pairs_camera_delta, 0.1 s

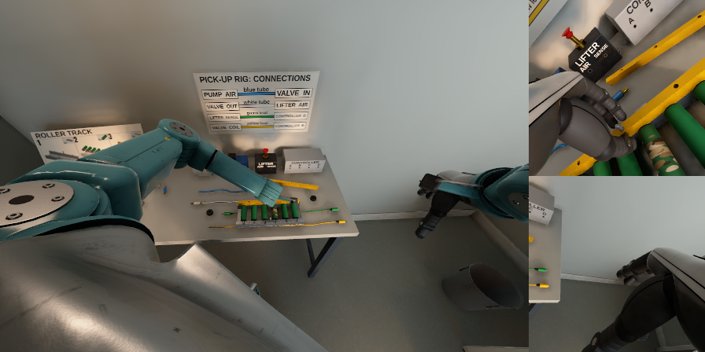R 336 73 371, 0 68 73, 57 -60 56, 96, tips 15 -12 123, 21 106 124, 4 106 125. L 18 104 742, 0 68 74, 8 73 -68, 25, tips 15 -27 125, 21 -67 126, 4 -66 126. Base. Head 35 47. Camera 668, 0 -68 -73

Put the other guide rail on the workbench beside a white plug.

R: position x=+0 y=+0 z=+0 | L: position x=+0 y=+0 z=+0 grip=-12 thumb thumb_x=+0 thumb_y=-6 thumb_z=+0 index index_x=+0 index_y=+7 index_z=+0 middle middle_x=+0 middle_y=+6 middle_z=+0 | base forward=+0 left=+0 turn_left=+0.0
